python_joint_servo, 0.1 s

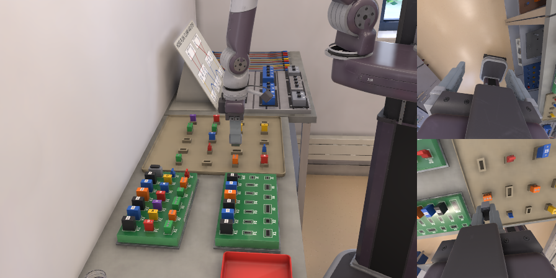R joints 37 40 19 111 -3 10 26, 329 -397 103, -1 -1 -100, -87 -49 1, 17. L joints 1 39 18 80 0 43 -1, 524 195 193, 0 0 -100, 0 -100 0, 94. Torso joints 832. Base. Camera 1205 176 644, -70 -54 -46, -59 81 -4
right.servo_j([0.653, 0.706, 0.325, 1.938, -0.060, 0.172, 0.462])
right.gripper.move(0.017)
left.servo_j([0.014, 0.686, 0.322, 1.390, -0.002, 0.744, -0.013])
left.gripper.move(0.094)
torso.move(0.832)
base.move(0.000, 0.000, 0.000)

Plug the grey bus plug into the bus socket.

right.servo_j([0.522, 0.744, 0.297, 1.865, -0.010, 0.233, 0.543])
right.gripper.move(0.000)
left.servo_j([0.015, 0.682, 0.323, 1.394, -0.001, 0.742, -0.014])
